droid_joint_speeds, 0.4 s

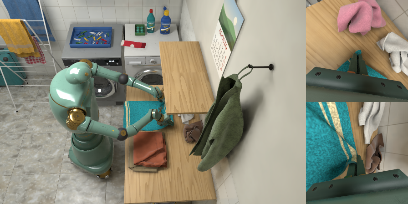R joints 73 13 -71 59 41 -65 -22, 741 -111 892, 74 -2 -67, 67 10 74, 3. L joints 73 1 -55 42 43 -82 95, 731 129 878, 54 19 -82, 53 -84 16, 4. Torso joints 305. Base. Camera 482 -1067 2450, 6 60 -80, 100 -6 3

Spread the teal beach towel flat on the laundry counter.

[0.01, -0.02, 0.00, -0.08, 0.00, 0.07, -0.05, 1.00, 0.16, -0.16, -0.03, -0.53, 0.05, 0.31, -0.47, 0.99, 0.000, 0.000, 0.000, 0.000]
